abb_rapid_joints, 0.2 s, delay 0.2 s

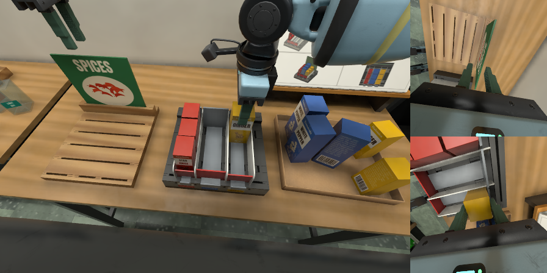R joints 135 21 -101 97 105 -84 -16, 493 -60 975, 1 0 -100, 100 -1 1, 49. L joints 142 45 -97 76 -76 103 -58, 574 333 1089, 0 0 -100, 100 0 0, 28. Torso joints 389. Base. Camera 193 6 1281, 58 5 -81, 8 -100 0
T_ROB_R: MoveAbsJ [135.3,21.2,-100.8,97.1,104.5,-83.7,-15.8], vmax, fine, tool0;
T_ROB_R: g_MoveTo 48.8;
T_ROB_L: MoveAbsJ [142.0,44.6,-97.4,75.7,-75.9,103.1,-58.4], vmax, fine, tool0;
T_ROB_L: g_MoveTo 27.9;
Set_torso [388.8];
Set_base [0.0,0.0,0.0];

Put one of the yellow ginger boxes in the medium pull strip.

T_ROB_R: MoveAbsJ [135.4,21.2,-100.8,97.3,104.5,-83.7,-15.7], vmax, fine, tool0;
T_ROB_R: g_MoveTo 59.7;
Set_base [0.0,-0.2,0.0];
